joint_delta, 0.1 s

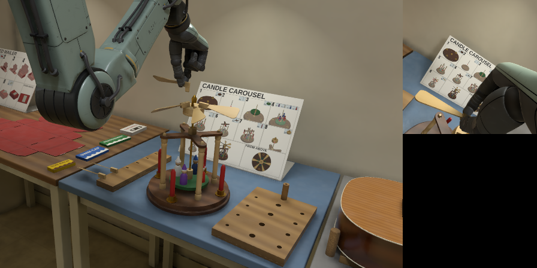R joints -8 10 118 -5 -88 11, 617 75 350, 7 5 -100, 100 -6 7, 0, tips 19 45 148, 22 66 150, 8 54 76, -13 51 67. Torso joints 843. Base. Camera -186 -415 527, 83 44 -34, 49 -87 7

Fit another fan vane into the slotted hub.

R504494492502513497501t501514496i502485494m500500500r500499500 B500500500
